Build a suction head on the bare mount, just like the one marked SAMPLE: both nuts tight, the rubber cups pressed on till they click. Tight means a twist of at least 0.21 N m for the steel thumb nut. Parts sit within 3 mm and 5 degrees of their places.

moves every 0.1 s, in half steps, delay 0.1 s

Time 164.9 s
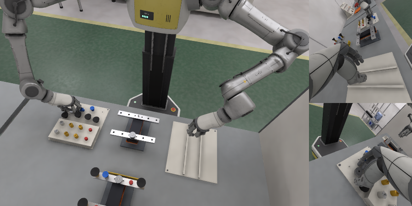C553 R399710392502600499598498517038t514522634i526579635m506572633r489544571e370593437 L560683350500600500598500518040t514477634i526421635m507421635r489457571e646606410

Rm501509502
Rm500501500
Rm500499500
hold
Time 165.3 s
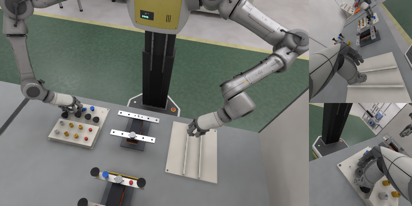C553 R399711393501600499598499518043t514522634i526579635m507582636r489544571e371594437 L560683350500600500598500519040t514477634i526421635m507421635r489457571e646606411

Rm500498500
hold
Rm500498500
hold
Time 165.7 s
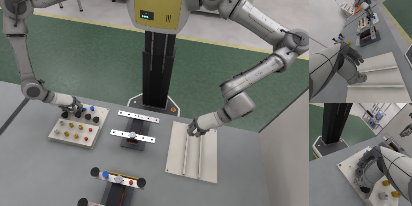C553 R399711392501600499598499518042t514522634i526579635m507580636r489544571e371593437 L560683350500600500598500519040t514477634i526421635m507421635r489457571e646606411

hold
hold
hold
Rt500503500i500498500m500496499
